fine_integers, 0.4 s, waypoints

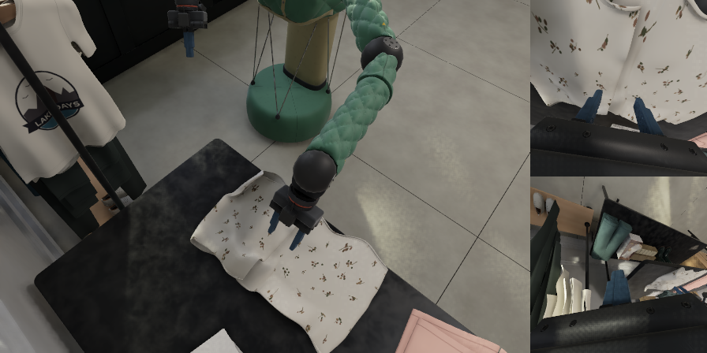R 767 156 967, 43 38 -82, -59 80 7, 0. L 1013 766 897, 39 0 -92, -4 100 -1, 56. Camera 1302 955 1680, -41 -36 -84, -68 74 2
76694,15599,96655,-7729,24479,3340,0,101317,76627,89665,-625,27358,-77,5600

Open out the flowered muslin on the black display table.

76667,15593,96674,-7727,24472,3342,10,101752,74660,89609,-39,27523,-350,5600
